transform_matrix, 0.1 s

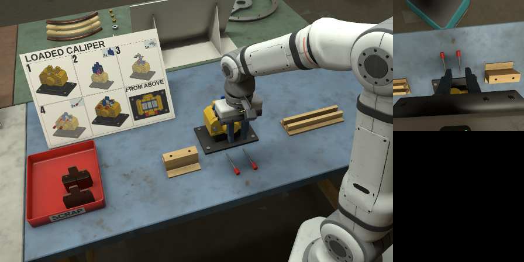R 390 -173 962, -3 3 -100, 72 70 0, 26. Base. Camera 162 482 1661, 34 -63 -70, -90 -44 -4
matrix: -0.695 0.719 -0.028 0.390 0.718 0.695 0.029 -0.173 0.040 0.001 -0.999 0.962; gripper: 0.026
base: 0.000 0.000 0.000

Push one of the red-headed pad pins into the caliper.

matrix: -0.695 0.719 -0.033 0.381 0.717 0.695 0.041 -0.160 0.052 0.005 -0.999 0.917
